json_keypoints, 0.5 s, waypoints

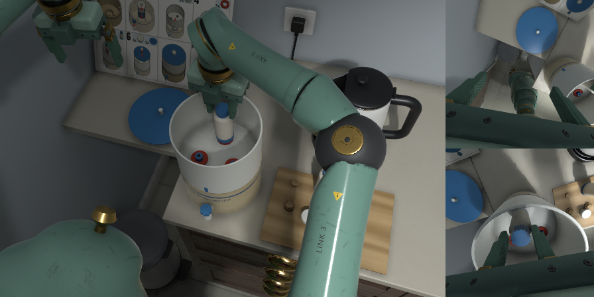R 540 -72 242, 0 0 -100, -23 -97 0, 39. L 560 190 352, 0 0 -100, 0 -100 0, 110. Camera 60 -184 919, 49 12 -86, 14 -99 -6
{"right": {"points": [539.6, -72.3, 361.9, 546.7, -43.2, 242.0, 533.1, -100.8, 241.8]}, "left": {"points": [560.3, 189.6, 472.5, 560.3, 124.6, 352.5, 560.2, 254.6, 352.4]}}

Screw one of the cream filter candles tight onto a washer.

{"right": {"points": [540.1, -72.1, 362.8, 545.4, -42.6, 242.9, 535.4, -100.9, 242.7]}, "left": {"points": [560.2, 189.4, 472.5, 560.3, 124.4, 352.5, 560.2, 254.4, 352.5]}}
